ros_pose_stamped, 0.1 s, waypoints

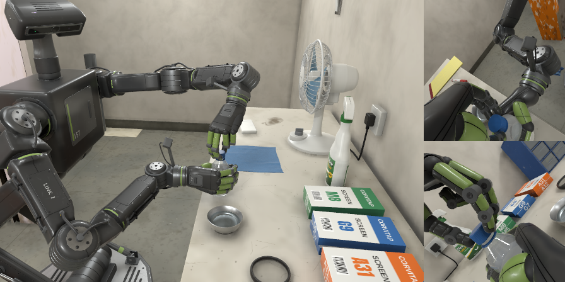R 568 -46 73, 74 67 -7, 68 -73 6, 0, tips 17 42 118, 21 55 122, 4 55 122, -12 59 122, -27 65 109. L 534 -74 138, 0 0 -100, 44 90 0, 24, tips 14 -28 124, 24 -67 125, 4 -68 125, -10 -43 56, -22 -42 51. Camera 593 -877 540, -9 90 -42, 99 11 1
right_pose: {position: {x: 0.5680, y: -0.0461, z: 0.0726}, orientation: {x: -0.674, y: -0.287, z: -0.642, w: 0.226}}
right_gripper: {position: 0.0000}
right_thumb: {thumb_x: 0.0171, thumb_y: 0.0424, thumb_z: 0.1184}
right_index: {index_x: 0.0210, index_y: 0.0551, index_z: 0.1219}
right_middle: {middle_x: 0.0041, middle_y: 0.0548, middle_z: 0.1216}
right_ring: {ring_x: -0.0123, ring_y: 0.0586, ring_z: 0.1217}
right_little: {little_x: -0.0274, little_y: 0.0648, little_z: 0.1090}
left_pose: {position: {x: 0.5337, y: -0.0736, z: 0.1379}, orientation: {x: 0.224, y: 0.975, z: 0.002, w: 0.001}}
left_gripper: {position: 0.0243}
left_thumb: {thumb_x: 0.0143, thumb_y: -0.0282, thumb_z: 0.1237}
left_index: {index_x: 0.0235, index_y: -0.0675, index_z: 0.1252}
left_middle: {middle_x: 0.0043, middle_y: -0.0675, middle_z: 0.1250}
left_ring: {ring_x: -0.0102, ring_y: -0.0432, ring_z: 0.0559}
left_little: {little_x: -0.0220, little_y: -0.0419, little_z: 0.0511}

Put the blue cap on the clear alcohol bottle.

right_pose: {position: {x: 0.5675, y: -0.0467, z: 0.0724}, orientation: {x: -0.674, y: -0.287, z: -0.642, w: 0.226}}
right_thumb: {thumb_x: 0.0186, thumb_y: 0.0628, thumb_z: 0.1092}
right_index: {index_x: 0.0203, index_y: 0.0445, index_z: 0.1182}
right_middle: {middle_x: 0.0041, middle_y: 0.0547, middle_z: 0.1216}
right_ring: {ring_x: -0.0123, ring_y: 0.0585, ring_z: 0.1217}
right_little: {little_x: -0.0278, little_y: 0.0624, little_z: 0.1086}
left_pose: {position: {x: 0.5332, y: -0.0735, z: 0.1377}, orientation: {x: 0.030, y: 1.000, z: 0.000, w: 0.003}}
left_gripper: {position: 0.0488}
left_thumb: {thumb_x: 0.0153, thumb_y: -0.0159, thumb_z: 0.1238}
left_index: {index_x: 0.0235, index_y: -0.0780, index_z: 0.1254}
left_middle: {middle_x: 0.0062, middle_y: -0.0788, middle_z: 0.1252}
left_ring: {ring_x: -0.0101, ring_y: -0.0419, ring_z: 0.0603}
left_little: {little_x: -0.0221, little_y: -0.0407, little_z: 0.0543}
